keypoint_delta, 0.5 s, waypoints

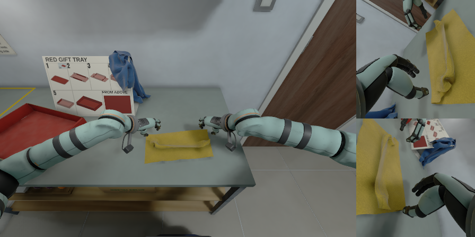R 128 464 369, 2 95 30, -80 -17 57, 37, tips 12 14 105, 18 64 105, 3 64 105. L -113 463 359, 0 96 29, -82 17 -55, 38, tips 13 -14 105, 18 -65 105, 3 -64 106. Base. Head 0 36. Camera 1315, 0 73 68, 100 0 0

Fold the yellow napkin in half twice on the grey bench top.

R501487526495502479503509476t500500500i500501500 L501489523499502480499508481t500500500m500500500 B500500500 E501501
